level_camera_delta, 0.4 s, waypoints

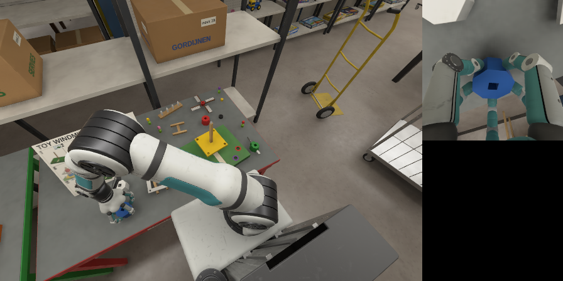R -399 844 181, 8 99 -11, 58 -14 -81, 59, tips 0 -36 146, 36 -11 146, 22 31 146, -24 31 146, -38 -12 146. Base. Camera 887, 0 83 55, 100 0 0

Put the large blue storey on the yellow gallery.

R501431492543504514486t500511496i485505494m491488495r511488495l514504496 B500500500
